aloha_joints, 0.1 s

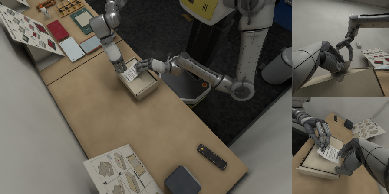R joints 44 37 -38 111 72 -76 -13, 591 -65 931, -3 2 -100, 23 97 2, 40, tips 14 23 134, 25 79 136, 6 79 135, -11 80 131. L joints 18 38 -61 126 111 40 -67, 513 -13 911, 67 -65 -36, -47 1 -88, 0, tips 18 -45 133, 25 -57 135, 6 -56 135, -11 -49 130. Torso joints 740. Base. Camera 774 445 1654, -21 -34 -91, -78 62 -5
[0.310, 0.668, -1.060, 2.202, 1.929, 0.706, -1.169, 0.00, 0.018, -0.045, 0.133, 0.025, -0.057, 0.135, 0.006, -0.056, 0.135, -0.011, -0.049, 0.130, 0.770, 0.645, -0.668, 1.940, 1.265, -1.332, -0.222, 0.39, 0.014, 0.023, 0.134, 0.025, 0.079, 0.136, 0.006, 0.079, 0.135, -0.011, 0.080, 0.131, 0.740, 0.000, 0.000, 0.000]

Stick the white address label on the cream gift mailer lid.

[0.310, 0.669, -1.060, 2.204, 1.929, 0.706, -1.170, 0.00, 0.010, -0.069, 0.122, 0.022, -0.043, 0.129, 0.006, -0.047, 0.129, -0.011, -0.049, 0.130, 0.792, 0.585, -0.709, 1.920, 1.211, -1.320, -0.182, 0.39, 0.014, 0.023, 0.134, 0.025, 0.079, 0.136, 0.007, 0.079, 0.135, -0.011, 0.080, 0.131, 0.739, 0.000, 0.000, 0.000]
